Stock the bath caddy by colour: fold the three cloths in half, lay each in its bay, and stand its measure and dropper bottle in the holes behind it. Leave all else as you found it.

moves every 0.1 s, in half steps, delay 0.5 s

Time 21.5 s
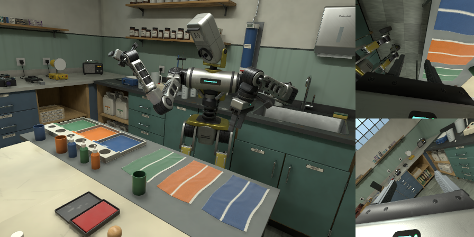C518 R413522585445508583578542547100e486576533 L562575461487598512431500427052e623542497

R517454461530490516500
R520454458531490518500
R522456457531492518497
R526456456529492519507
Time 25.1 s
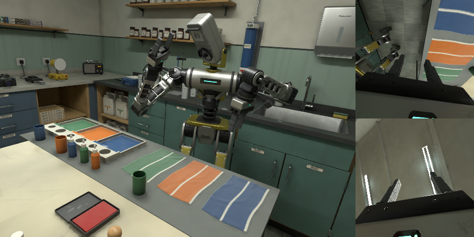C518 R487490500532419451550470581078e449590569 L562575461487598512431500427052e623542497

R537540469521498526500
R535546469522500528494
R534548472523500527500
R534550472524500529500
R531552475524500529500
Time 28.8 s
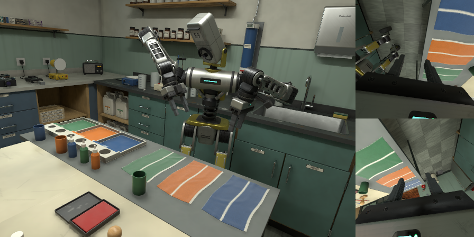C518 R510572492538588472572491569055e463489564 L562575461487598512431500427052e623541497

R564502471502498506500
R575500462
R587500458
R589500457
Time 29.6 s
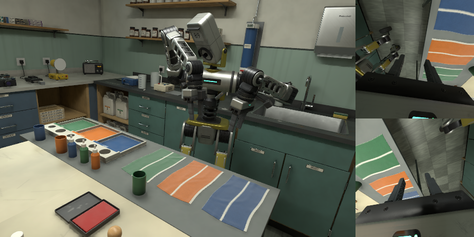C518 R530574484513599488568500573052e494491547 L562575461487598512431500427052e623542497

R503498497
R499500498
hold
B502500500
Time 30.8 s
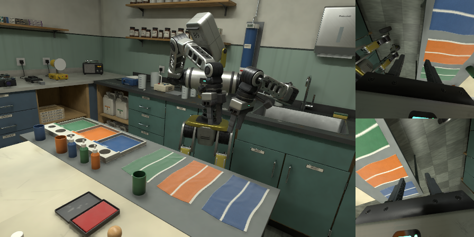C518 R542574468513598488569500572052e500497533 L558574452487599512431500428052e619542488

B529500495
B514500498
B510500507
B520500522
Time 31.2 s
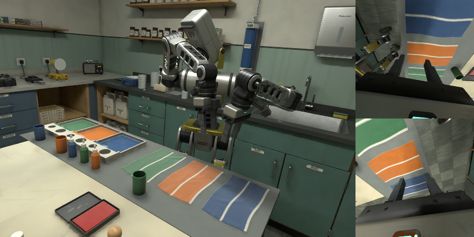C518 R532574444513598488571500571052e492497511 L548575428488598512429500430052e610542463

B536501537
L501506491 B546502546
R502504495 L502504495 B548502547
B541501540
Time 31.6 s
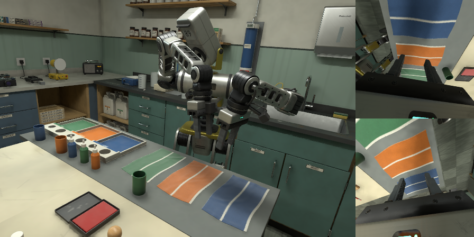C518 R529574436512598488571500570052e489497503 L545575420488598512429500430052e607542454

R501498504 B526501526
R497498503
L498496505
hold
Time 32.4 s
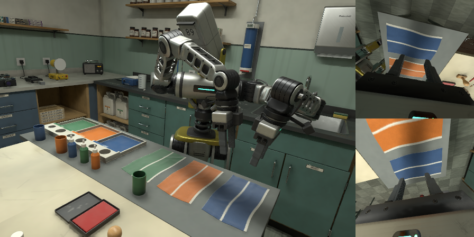C518 R545574412514598490558500581052e494497471 L563575399486598510442500419052e618542443

R502518499 L503516501
R506540498 L506538500
R511570500500498500500e501534474 L511570500500498500500
R515592499500496500500e504548466 L515592501500496500500
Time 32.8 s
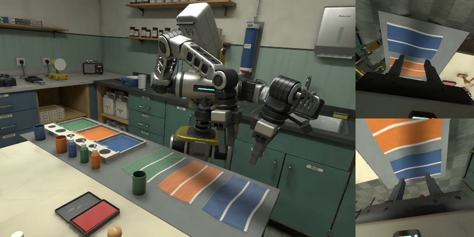C518 R544574412514598490558500581052e494497471 L562575399486598510442500419052e618542443

R515606499e507560463 L516604502500496500500
R514604497500498500500e510564466 L515600501
R512580498e508550476 L511578502500498500500
R508550499498498501500e505534485 L507550502
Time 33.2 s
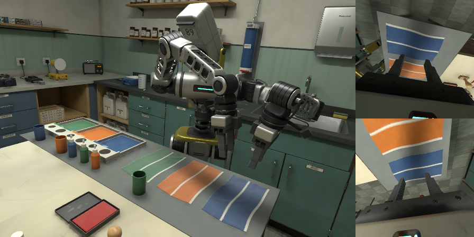C518 R545582412514598490558500582052e494501469 L564582399486599510442500419052e620546444

R503522501 L503524501
hold
hold
R500500500
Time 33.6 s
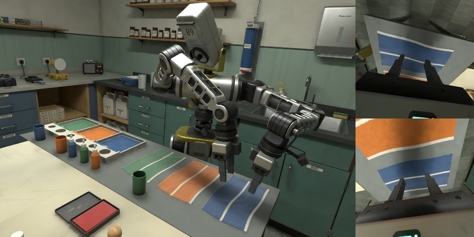C518 R548603412515599491556499583052e496513462 L567603399486598510444500417052e624555446

L500500500
R500504500 L500504500
R500510500 L498508501
R497518499 L497518499
R497524499500502500500 L497524497
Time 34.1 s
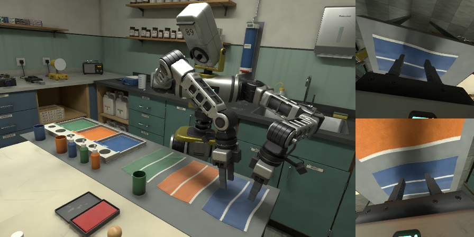C518 R549606412514598490556500583052e496515461 L567606400486598510444500417052e624556447

R497528499 L497528499
R499528498 L497526499500502500500
R499520498 L497522499
R497514499500502500500 L497514499
L499506498
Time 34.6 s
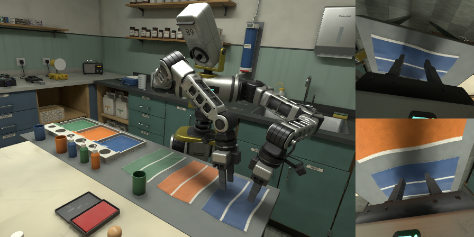C518 R548609412514599490556500583052e497517460 L567608399486598510444500417052e624557447

hold
R500502500
hold
hold
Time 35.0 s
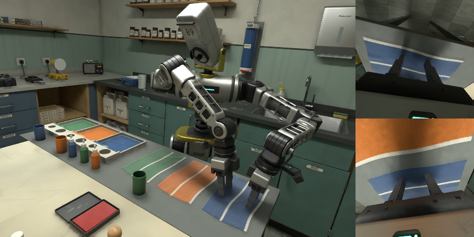C518 R548614411514598490557500582052e497520459 L566613399486598510443500418052e623560447

R500504500 L500502500
R500506500 L500504500
R500508500 L500506500
R500510500 L500508500
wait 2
R498510501500500500496 L500508500500500500496
R498508501
L500506500500500500497
hold
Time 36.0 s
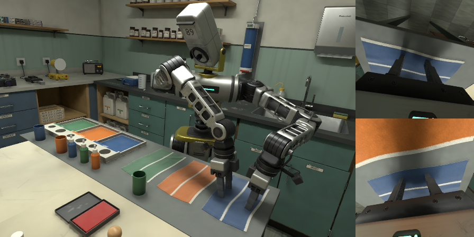C518 R548614411514598490557500582052e497520459 L566614399486599509443500418052e623560447

R498508501501500502494 L499506498500500500497
hold
R500506500
hold
R497506499500498500496 L499506498500500500496
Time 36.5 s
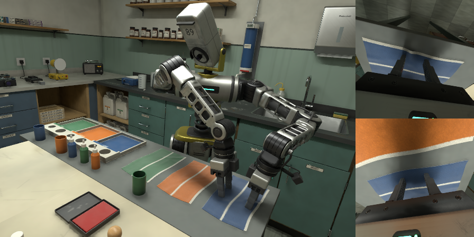C518 R548614412515598490557500582048e497520459 L566614399486599509443500418046e623560447

hold
hold
hold
R497506499501500502495 L500506500501500502495
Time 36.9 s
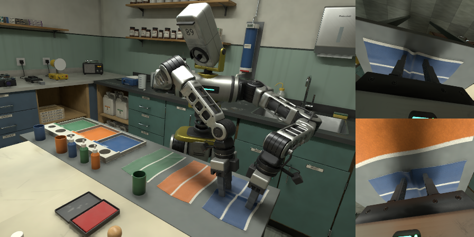C518 R548614412514598490557500582043e497520459 L566614399486599509443500418043e623560447

hold
hold
hold
R500506500500500500496 L500506500502500499496
hold
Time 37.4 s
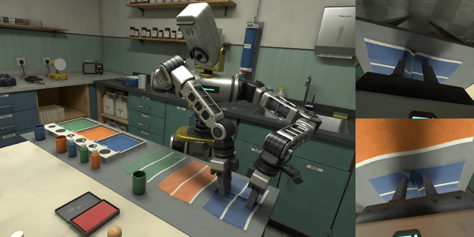C518 R548614412515598490557500582034e497520459 L566614399486599509443500418035e623560447

L500506500500500500497
L500506500500500500490
hold
R500506500500500500495 L500506500500500500505
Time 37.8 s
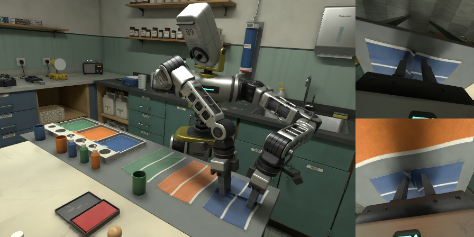C518 R548614412514598490557500582031e497520459 L566614399485598510443500418031e623560447

hold
hold
L500506500502500499500
hold
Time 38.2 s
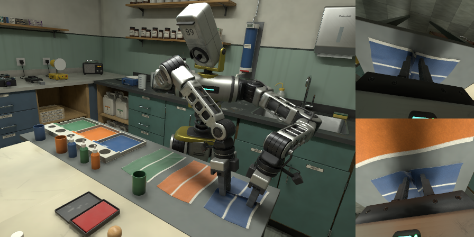C518 R548614412515598490557500582031e497520459 L566614399485598509443500418021e623560447

hold
R499506498501500502495 L500506500500500500496
hold
R498506501500500500500
hold
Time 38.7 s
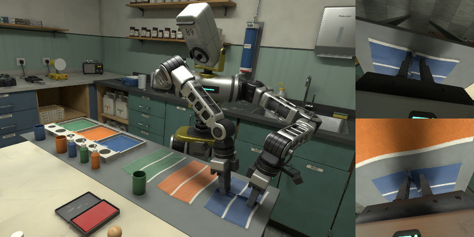C518 R548614412515598490557500582026e497520459 L566614399486598510443500418026e623560447

hold
hold
R499506498501500502496 L502506499502500499495
hold
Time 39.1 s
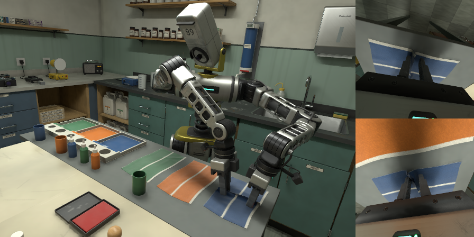C518 R548614412514599490557500582021e497520459 L566614399485599509443499418022e623560447

R498506501500500500500
R498506501500500500497 L500506500500500500500
hold
hold
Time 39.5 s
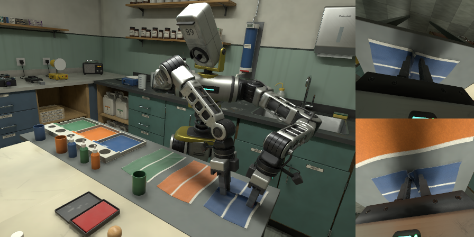C518 R548614412514598490557500582020e497520459 L566614399486598510443500418017e623560447

R499506498500500500497 L503506501500500500495
hold
hold
L500506500
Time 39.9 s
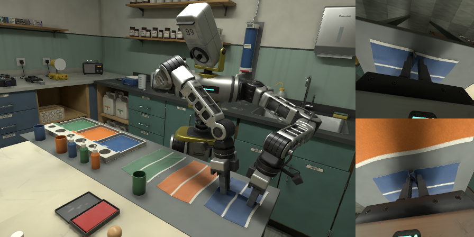C518 R548614412514598490557500582015e497520459 L566614399485598509443500418017e623560447

R497506499500500500496 L500506500502500499497
L500506500502500499506
hold
hold
R499506498501500502497 L500506500500500500504
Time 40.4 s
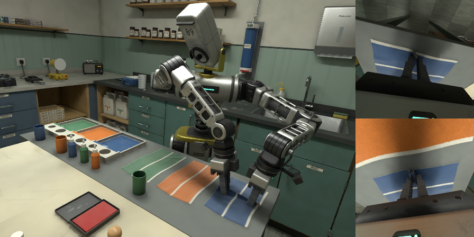C518 R548614412515598490557500582013e497520459 L566614399485598509443499418013e623560447

hold
R498506501500500500504 L502506499500500500508
R498506501500500500500
R498506501501500502495 L500506500502500499490
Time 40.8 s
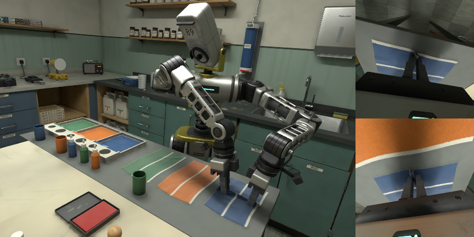C518 R548614412515598490557500582009e497520459 L566614399485598510443500418009e623560447

hold
hold
hold
hold
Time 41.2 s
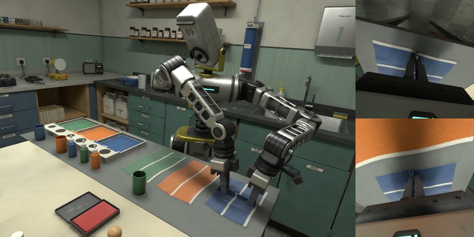C518 R548614412515598490557500582004e497520459 L566614399485598509443499418006e623560447

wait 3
R498502501 L502502499
R498496501 L502496499
R498486501 L502486499
R500476500500500500500 L502474499
R500466500 L502466499
R499462498 L502462499
R500460500 L502462499
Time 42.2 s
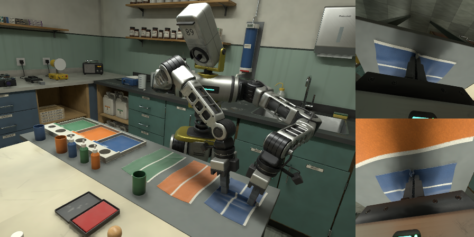C518 R548614412514599490557500582002e497520459 L566613399485598510443500418002e623560447

R500462500 L500462500
R498462501 L500460500e501476497
R500462500 L499462498
R500462500 L499462498
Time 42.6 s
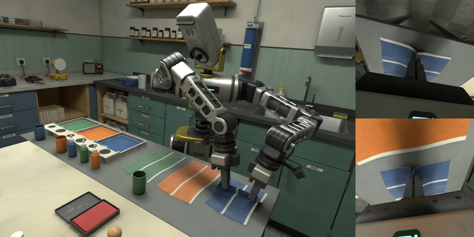C518 R548607411514598490557500582002e496516461 L566607399485598510443500418002e623557447

R498462501 L500462500
R498460501 L500460500
R499460503 L500462500
R500462500 L500462500
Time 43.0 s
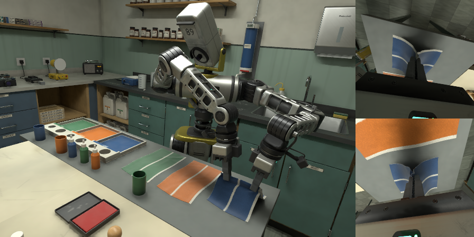C518 R548599411514598490557500582002e495511462 L566598399486598510443500418002e623553446

R500462500 L502462499
R500460500 L502462499
R500460500 L501462497
R500464500 L501466497
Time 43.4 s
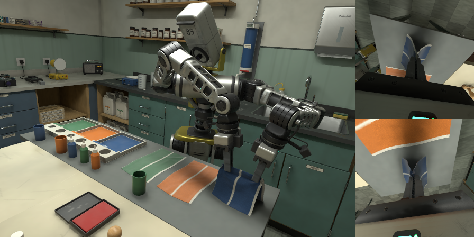C518 R548590412514598490557500582002e494507464 L566590399485598510443500418002e623549445

R498472501 L500470500
R498480501 L500480500
R500488500 L500486500
R500494500
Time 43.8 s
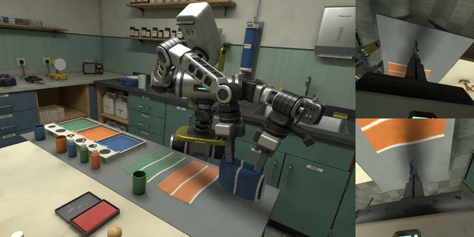C518 R548582411514598490557500582002e493504466 L566582399485598510443500418002e622546445

hold
hold
hold
hold
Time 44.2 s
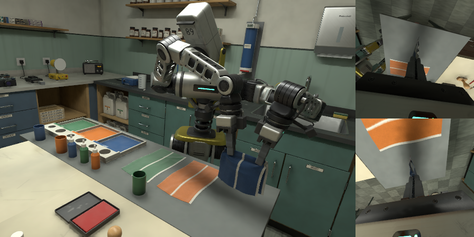C518 R548577411514598490557500582002e493502467 L566577399485598510443500418002e621544444

hold
hold
hold
hold
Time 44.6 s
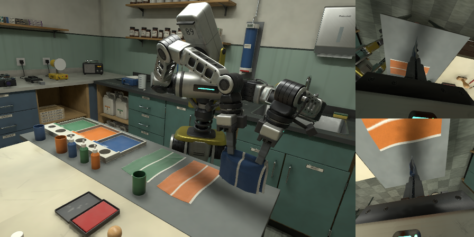C518 R548577411514598490557500582002e493502467 L566577399485598510443500418002e621544444

hold
hold
hold
hold
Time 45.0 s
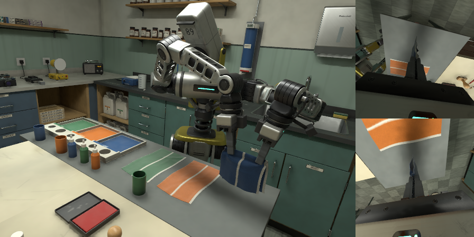C518 R548577411514598490557500582002e493502467 L566577399486598510443500418002e621544444

hold
hold
R492500501500498500500 L494498502497498499500
R482498503498494501500 L487498505496494500500
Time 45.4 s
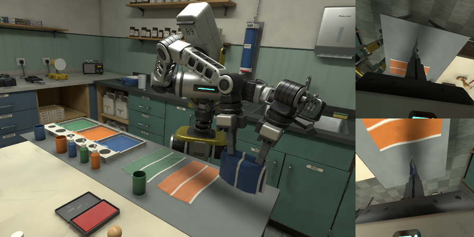C518 R548577411514598490557500582002e493502467 L566577399485598510443500418002e621544444

R467496502494488500500 L474494510494488500500
R453496505492482501500 L461494515493482503500e500494500
R439494504491476504500 L450492519490476502500
R433494504489474504500 L444492522488474502500
R431494503489474504500 L442492522488472502500
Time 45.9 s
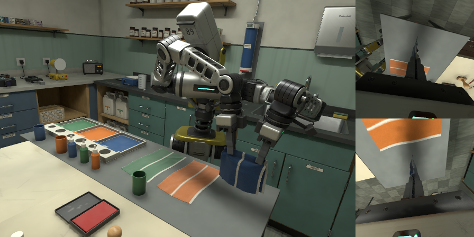C518 R547577412514598490556500583002e491501467 L565577399486599509444499417002e621544444

R433494504488472502500 L441492525488472502500
R433492504488472502500 L441492525488472502500
R433492504489474504500 L439492526488472502500
R433492504489474504500 L438490524488472502500
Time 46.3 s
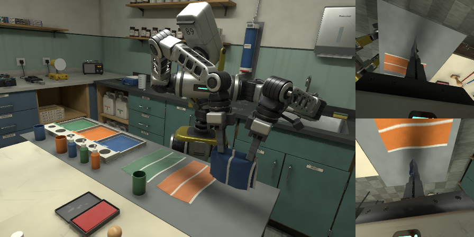C518 R537576412515598486543507590002e480497470 L556575403484599501457493410002e620543444

R435492504488472502500e431508522 L440492523488472502500
R437492503488472502500e422520521 L439492526488472502500e455482489
R437492503489474504500e417532517 L437494526487472501500e450478492
R438492505489474504500e418534521 L437492526487472501500
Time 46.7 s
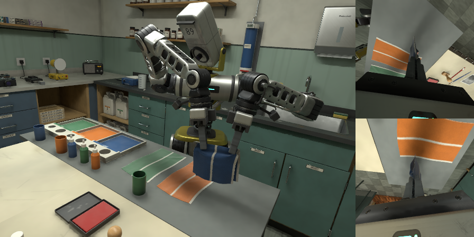C518 R523574413517596480524516596002e467494474 L544574408483598489475485404002e615542442

R438492505488474502500e429530527 L438492524488472502500
R444492505490476502500e440530527 L444492522490476502500
R452492504493478503500e447532523 L452494521492478501500
R467496502494484502500e463524514 L465496516494484502500
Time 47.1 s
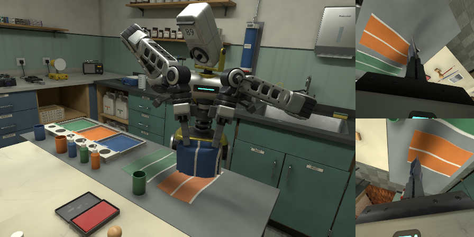C518 R509573414520595475504524597002e450498479 L531572413484596477495476403002e606539440

R479498502496492501500 L479498508496490501500
L493500503
R497498499498498501500
hold
